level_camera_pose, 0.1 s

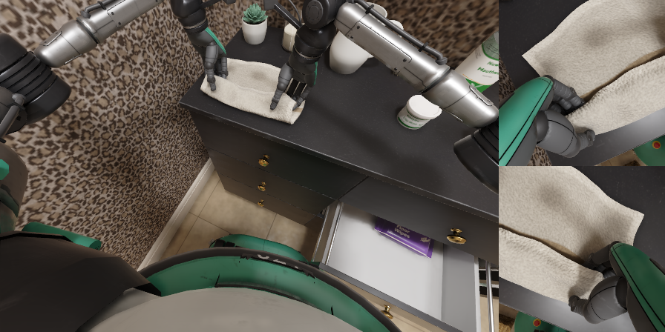R 56 372 367, -45 79 -42, 37 60 71, 21, tips 15 29 124, 21 64 125, 4 65 125, -13 66 122, -28 67 109. L -106 373 443, -5 79 -61, -35 -59 -73, 21, tips 15 -29 124, 21 -64 126, 4 -64 125, -12 -65 122, -28 -67 109. Base. Head 14 55. Camera 1251, -3 89 45, 100 4 0
R514593342455579458537560571021t500500500i500500500m500500500r500500500l500500500 L474593361495579439465441427021t500500500i500500500m500500500r500500500l500500500 B500500500 E500500

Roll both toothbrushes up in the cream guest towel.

R514594342458584465539551576026t500498500i500502500m500506501r500502500l500502500 L473594361498584446463449422026t500501500i500499500m500493501r500495500l500498500 E499499
